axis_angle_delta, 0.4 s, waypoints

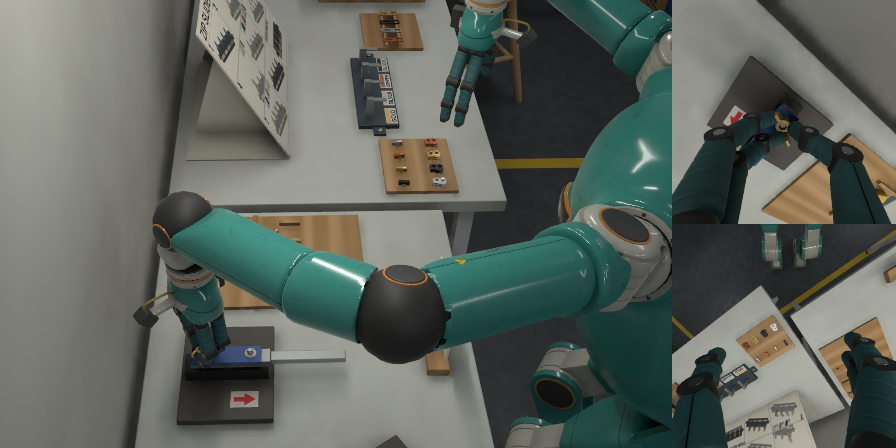R 368 -54 242, 0 0 -100, 0 100 0, 126, tips 0 -75 146, 12 74 147, -12 74 147. L 537 458 71, 0 -1 -100, 92 -40 0, 4, tips 0 12 145, 12 -14 146, -12 -4 145. Camera 79 996 971, 32 -65 -69, -88 -47 3

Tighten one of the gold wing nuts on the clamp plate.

right position: 0.0 0.1 0.0; rotation: -0.13 -0.10 -0.99 0.1
left position: 0.0 0.2 0.1; rotation: 0.02 0.01 -1.00 22.4; gripper: 0.0; thumb: 0.0 -1.3 -0.6; index: 0.0 0.9 -0.4; middle: 0.0 0.5 -0.2
